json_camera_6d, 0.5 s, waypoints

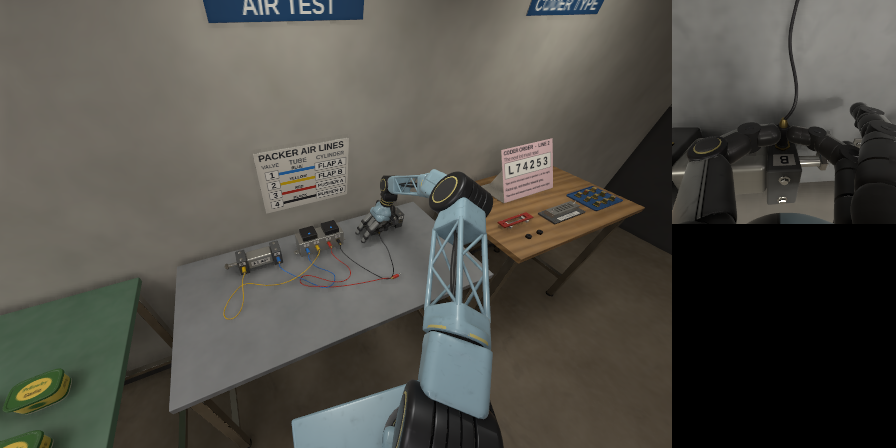R 208 38 1289, -12 74 66, -91 19 -37, 6, tips 0 -16 158, 30 95 176, 0 13 160, -30 95 176. Base. Camera 916, 0 -76 -65
{"arm": {"position": [0.208, 0.038, 1.289], "rotation": [0.401, 0.642, -0.653, -0.909, 0.187, -0.373], "gripper": 0.006, "thumb": [0.000, -0.016, 0.158], "index": [0.030, 0.095, 0.176], "middle": [0.000, 0.013, 0.160], "ring": [-0.030, 0.095, 0.176]}, "base": [0.000, 0.000, 0.000]}

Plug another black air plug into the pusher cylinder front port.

{"arm": {"position": [0.204, 0.031, 1.295], "rotation": [0.401, 0.646, -0.650, -0.909, 0.188, -0.373], "gripper": 0.000, "thumb": [0.000, -0.003, 0.150], "index": [0.030, 0.095, 0.176], "middle": [0.000, -0.010, 0.144], "ring": [-0.030, 0.094, 0.176]}, "base": [0.000, 0.000, 0.000]}
